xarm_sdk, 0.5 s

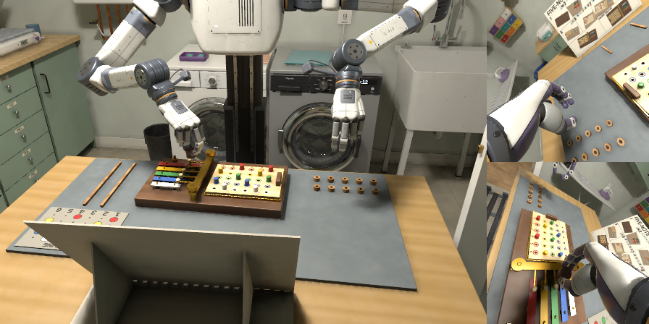R 435 -90 984, 0 1 -100, 54 84 1, 20, tips 15 29 124, 24 64 125, 6 65 125, -10 43 56, -22 42 51. L 452 302 1023, 0 0 -100, -100 3 0, 24, tips 15 -28 124, 24 -67 126, 6 -66 126, -10 -40 66, -21 -39 60. Base. Camera 1417 181 1490, -87 -11 -48, -12 99 -2
right.set_servo_cartesian([434.6, -89.6, 984.2, 179.6, 0.0, 147.4])
right.set_gripper_position(178)
right.move_thumb(15.4, 29.3, 123.9)
right.move_index(24.1, 64.0, 125.1)
right.move_middle(5.9, 64.9, 124.8)
right.move_ring(-10.1, 43.3, 55.5)
right.move_little(-21.8, 41.5, 50.5)
left.set_servo_cartesian([451.8, 302.4, 1023.0, -179.9, 0.0, -91.6])
left.set_gripper_position(211)
left.move_thumb(15.3, -27.6, 124.2)
left.move_index(24.1, -66.7, 125.8)
left.move_middle(6.4, -66.2, 125.6)
left.move_ring(-9.9, -40.0, 66.1)
left.move_little(-21.2, -39.1, 59.7)
base.move(0.0, 0.0, 0.0)

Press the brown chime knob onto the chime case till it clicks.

right.set_servo_cartesian([363.1, -146.4, 976.2, 179.8, -0.2, 147.5])
right.set_gripper_position(45)
right.move_thumb(18.3, 58.1, 112.0)
right.move_index(22.0, 48.7, 120.1)
right.move_middle(5.3, 50.3, 118.9)
right.move_ring(-10.4, 42.7, 55.7)
right.move_little(-21.3, 41.1, 50.8)
left.set_servo_cartesian([451.7, 302.3, 1023.0, -179.9, 0.1, -91.6])
left.move_thumb(15.4, -27.5, 124.2)
left.move_index(24.1, -66.6, 125.8)
left.move_middle(6.4, -66.7, 125.8)
left.move_ring(-9.9, -40.0, 65.4)
left.move_little(-21.2, -39.1, 59.1)
base.move(0.0, -0.1, 0.0)
